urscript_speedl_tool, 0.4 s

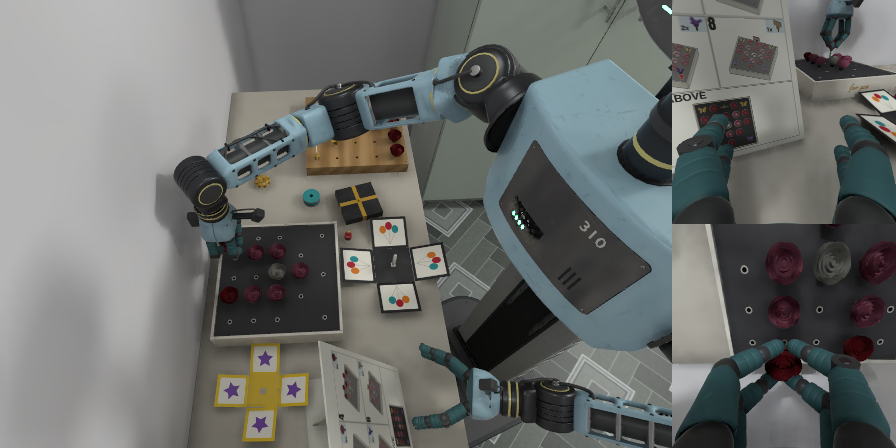R -230 771 427, 0 100 0, 5 0 -100, 2, tips 19 -7 128, 19 11 130, -19 6 128, -19 -12 130. L 162 827 153, -95 26 19, 20 0 98, 112, tips 19 66 131, 19 -66 131, -19 -66 131, -19 66 131. Base. Camera 1642, 0 85 53, 100 1 0

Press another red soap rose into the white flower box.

speedl(in_tool([0.001, 0.000, 0.008, 0.00, 0.00, 0.00]), a=5) # right
rq_move(255) # right
set_thumb([0.000, 0.000, 0.000]) # right
set_index([0.000, 0.000, 0.000]) # right
set_middle([0.000, 0.000, 0.000]) # right
set_ring([0.000, 0.000, 0.000]) # right
speedl(in_tool([0.000, 0.000, 0.000, 0.00, 0.00, 0.00]), a=5) # left
rq_move(0) # left
set_thumb([0.000, 0.000, 0.000]) # left
set_index([0.000, 0.000, 0.000]) # left
set_middle([0.000, 0.000, 0.000]) # left
set_ring([0.000, 0.000, 0.000]) # left
set_base([0.000, 0.000, 0.000])
